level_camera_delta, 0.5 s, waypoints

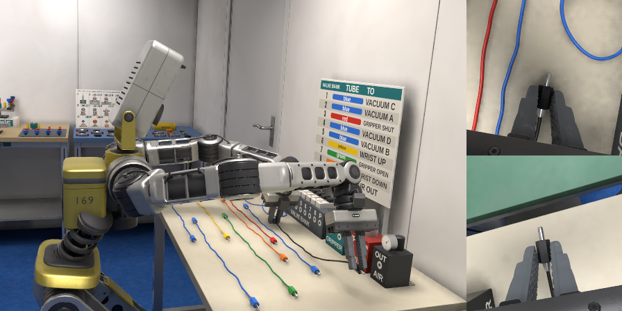R 308 432 1010, 12 88 -46, -97 0 -26, 15. L 166 506 1516, -11 93 36, 96 0 28, 15. Base. Camera 521, 1 19 98, 100 -6 0

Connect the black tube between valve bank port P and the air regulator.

R501497504500496501496 L503476495500504499497 B500500500
